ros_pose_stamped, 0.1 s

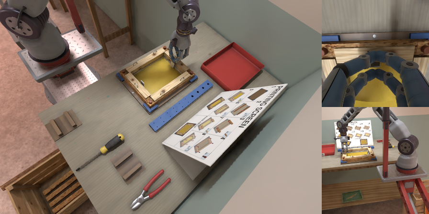R 694 463 900, 1 1 -100, 100 0 1, 0, tips 18 -3 145, 18 6 145, -18 4 146, -18 -5 146. Base. Camera 1036 -15 1505, -27 35 -90, 65 75 10
pose: {position: {x: 0.6940, y: 0.4626, z: 0.8998}, orientation: {x: -0.708, y: -0.707, z: -0.006, w: 0.002}}
gripper: {position: 0.0000}
thumb: {thumb_x: 0.0184, thumb_y: -0.0028, thumb_z: 0.1449}
index: {index_x: 0.0184, index_y: 0.0059, index_z: 0.1455}
middle: {middle_x: -0.0184, middle_y: 0.0041, middle_z: 0.1462}
ring: {ring_x: -0.0184, ring_y: -0.0048, ring_z: 0.1461}
base: {forward: 0.0000, left: 0.0000, turn_left: 0.000}

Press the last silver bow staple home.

pose: {position: {x: 0.6928, y: 0.4618, z: 0.8898}, orientation: {x: -0.707, y: -0.707, z: -0.002, w: 0.000}}
thumb: {thumb_x: 0.0184, thumb_y: 0.0270, thumb_z: 0.1227}
index: {index_x: 0.0184, index_y: -0.0373, index_z: 0.1099}
middle: {middle_x: -0.0184, middle_y: -0.0397, middle_z: 0.1085}
ring: {ring_x: -0.0184, ring_y: 0.0393, ring_z: 0.1087}
base: {forward: -0.0001, left: 0.0000, turn_left: 0.000}
